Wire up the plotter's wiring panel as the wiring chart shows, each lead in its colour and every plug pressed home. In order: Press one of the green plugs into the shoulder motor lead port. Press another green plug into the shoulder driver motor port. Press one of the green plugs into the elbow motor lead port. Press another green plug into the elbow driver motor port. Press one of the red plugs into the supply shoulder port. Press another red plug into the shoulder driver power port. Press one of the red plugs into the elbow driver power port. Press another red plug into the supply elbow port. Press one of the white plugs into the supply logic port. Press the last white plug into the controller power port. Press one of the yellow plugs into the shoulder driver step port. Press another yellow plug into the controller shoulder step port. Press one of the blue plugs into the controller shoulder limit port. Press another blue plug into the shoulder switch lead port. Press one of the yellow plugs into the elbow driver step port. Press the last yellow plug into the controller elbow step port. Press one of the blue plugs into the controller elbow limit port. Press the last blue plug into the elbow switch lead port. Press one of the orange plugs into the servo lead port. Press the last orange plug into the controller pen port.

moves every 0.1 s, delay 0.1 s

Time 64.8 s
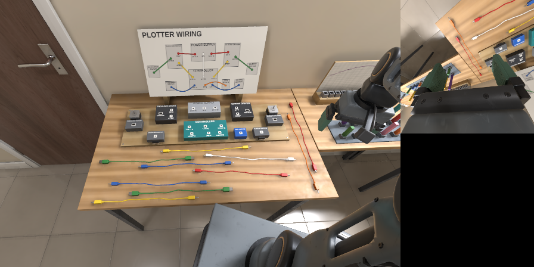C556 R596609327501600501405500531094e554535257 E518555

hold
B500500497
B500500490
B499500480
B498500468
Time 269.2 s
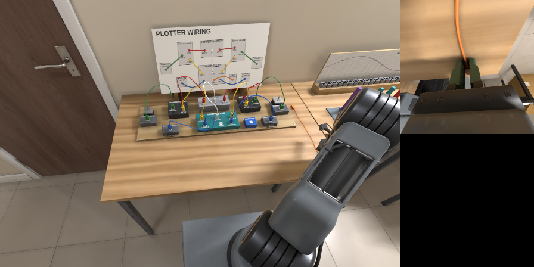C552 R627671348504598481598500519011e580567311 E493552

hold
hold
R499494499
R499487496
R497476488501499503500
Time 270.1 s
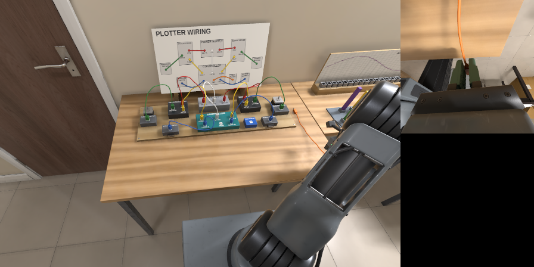C552 R623653335493599485597511523010e574554298 E493552

R486459454504496513500
R486460453504495513500
R486461453504495513500
R484461453505496513500
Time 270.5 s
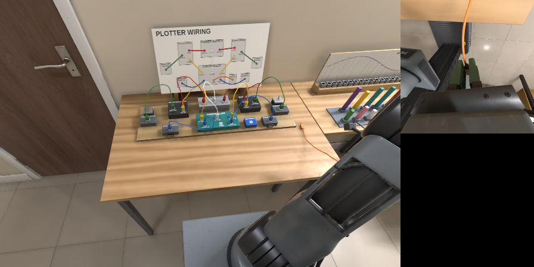C552 R617636316476597490591526531010e566544283 E493552

R482461456507496514500
R476464466511494517500
R470468480515493521500
R466482507517494521500
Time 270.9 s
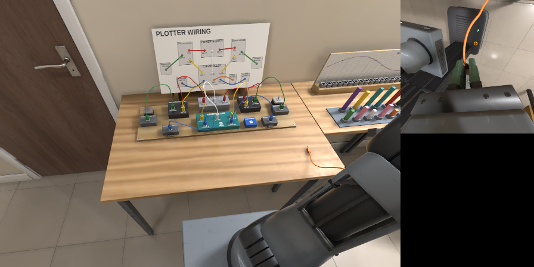C552 R608622302458591500583538541010e558539273 E493552

R466497532518495519500
R470509549517496516500
R475515556516498513500
R478519558514499510500
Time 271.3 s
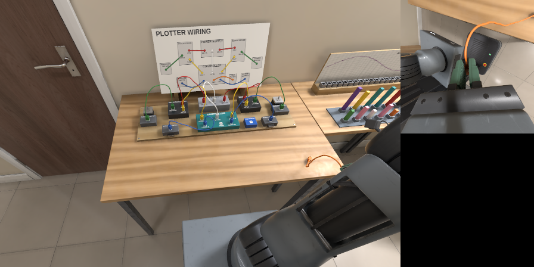C552 R594622319435574519568545559010e562541277 E493552

R480521559513500508500
R481522559513501507500
R481522558513501507500
R480521558514502506500
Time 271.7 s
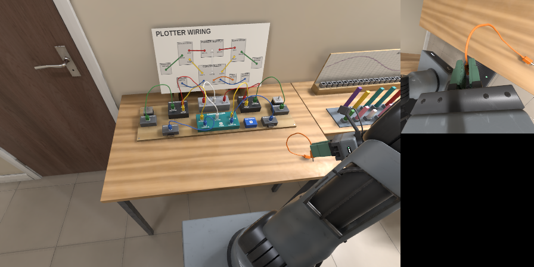C552 R587630340428563529563541566010e569547289 E493552

R479521558515503506500
R478520558517504505500
R477519557518504505500
R474518557519506504500
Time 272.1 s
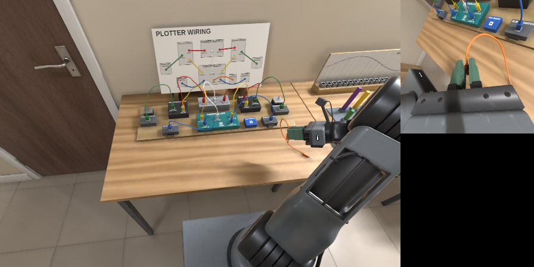C552 R578639365425549544562530572010e573555302 E493552

R472517556521508503500
R469514551523510501500
R469512545523511500500
R473514536518510499500
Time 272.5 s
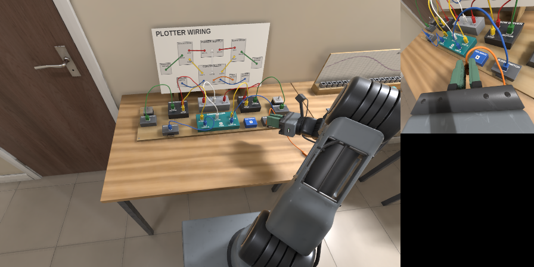C552 R565645387429529565569510571010e570564315 E493552

R479517526511507499500
R487516515506504500500
R494513507
hold
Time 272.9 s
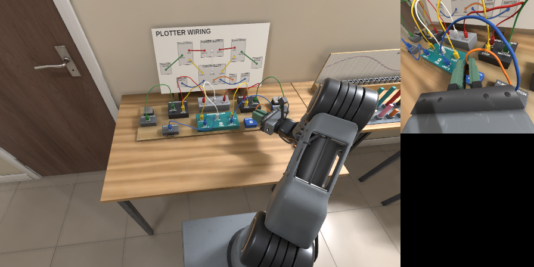C552 R558651397435519574575499566010e568570321 E493552

hold
hold
R500502500
R500504500499500499500
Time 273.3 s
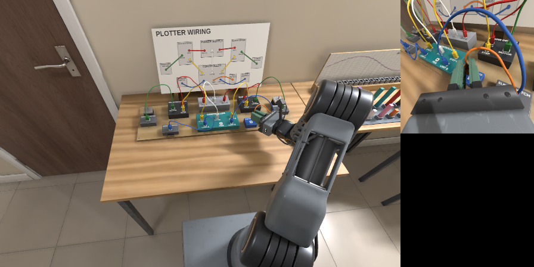C552 R558652397435519574575499566010e568570322 E493552

R500506500
R499506500
R500506500
R500505500
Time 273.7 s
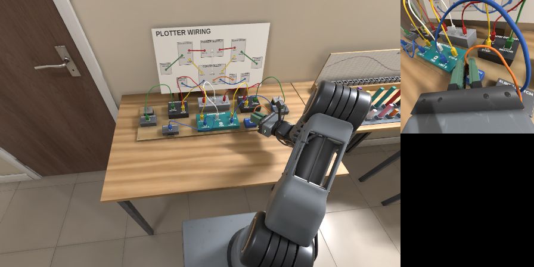C552 R558655397436520574575499566010e569572323 E493552

R500506500
R500507500
R500507500
R500507500499500499500
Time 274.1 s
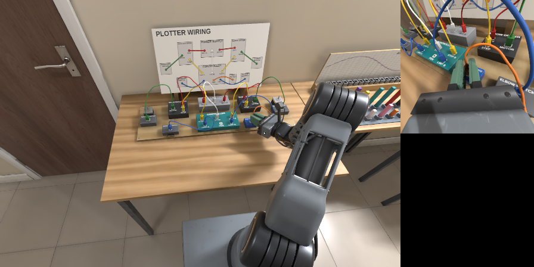C552 R558656397435519574575499566010e569573324 E493552

R499508500
R499510500498500499500
R500512500497500499500
R500511500497500498500
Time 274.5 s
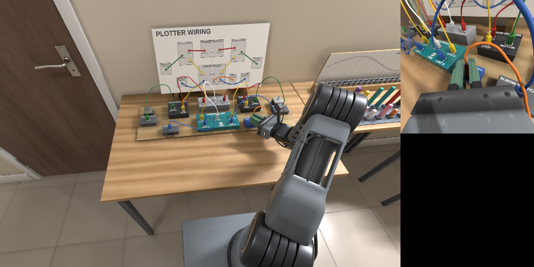C552 R558658398435520574575499566010e569574324 E493552

R499512500
hold
hold
R500507500498500499500
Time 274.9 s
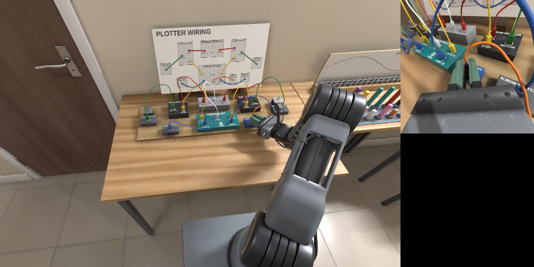C551 R558658398435520574575498566010e570574325 E493552

R500502500499500499513
R500501500500500499500
hold
hold
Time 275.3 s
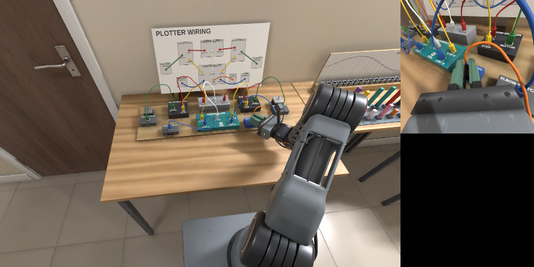C552 R558658397435519574575498566017e569574324 E493552

hold
hold
R500499499
R504498495
R509496489499499500500
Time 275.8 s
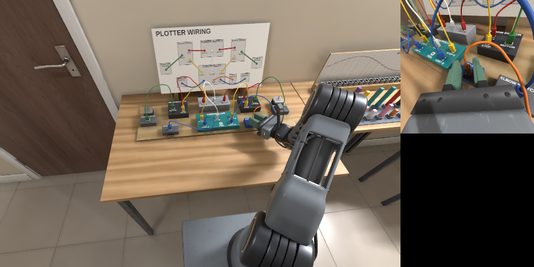C552 R558658396436520574575498566023e570574323 E493552

R515491482494494500500
R518485476487487499500
R516482476477481495500
R513482479470479490500
